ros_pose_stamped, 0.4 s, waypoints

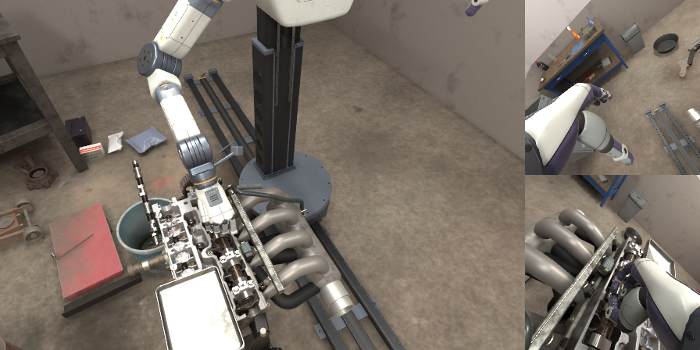R 433 -439 736, 0 1 -100, 100 3 0, 0, tips 15 36 106, 20 57 107, 7 44 67, -10 40 60, -21 40 54. L 624 -11 1259, 0 0 -100, -100 0 0, 96, tips 15 12 123, 21 -106 124, 4 -106 125, -13 -107 122, -28 -104 102. Base. Camera 920 -563 1474, -61 29 -74, 44 90 -1
right_pose: {position: {x: 0.4329, y: -0.4393, z: 0.7359}, orientation: {x: -0.697, y: -0.717, z: -0.001, w: 0.003}}
right_gripper: {position: 0.0000}
right_thumb: {thumb_x: 0.0146, thumb_y: 0.0360, thumb_z: 0.1061}
right_index: {index_x: 0.0200, index_y: 0.0565, index_z: 0.1071}
right_middle: {middle_x: 0.0065, middle_y: 0.0438, middle_z: 0.0669}
right_ring: {ring_x: -0.0100, ring_y: 0.0403, ring_z: 0.0596}
right_little: {little_x: -0.0212, little_y: 0.0400, little_z: 0.0540}
left_pose: {position: {x: 0.6236, y: -0.0111, z: 1.2590}, orientation: {x: 0.707, y: -0.707, z: 0.001, w: 0.000}}
left_gripper: {position: 0.0960}
left_thumb: {thumb_x: 0.0150, thumb_y: 0.0120, thumb_z: 0.1231}
left_index: {index_x: 0.0211, index_y: -0.1056, index_z: 0.1242}
left_middle: {middle_x: 0.0040, middle_y: -0.1062, middle_z: 0.1253}
left_ring: {ring_x: -0.0126, ring_y: -0.1069, ring_z: 0.1215}
left_little: {little_x: -0.0282, little_y: -0.1044, little_z: 0.1022}
base: {forward: 0.0000, left: 0.0000, turn_left: 0.000}

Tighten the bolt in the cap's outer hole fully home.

right_pose: {position: {x: 0.4330, y: -0.4436, z: 0.7344}, orientation: {x: -0.915, y: -0.403, z: -0.001, w: 0.000}}
right_thumb: {thumb_x: 0.0210, thumb_y: 0.0520, thumb_z: 0.0960}
right_index: {index_x: 0.0213, index_y: 0.0438, index_z: 0.0990}
right_middle: {middle_x: 0.0066, middle_y: 0.0444, middle_z: 0.0639}
right_ring: {ring_x: -0.0099, ring_y: 0.0421, ring_z: 0.0561}
right_little: {little_x: -0.0214, little_y: 0.0412, little_z: 0.0510}
left_pose: {position: {x: 0.6249, y: -0.0129, z: 1.2583}, orientation: {x: 0.707, y: -0.707, z: 0.000, w: 0.000}}
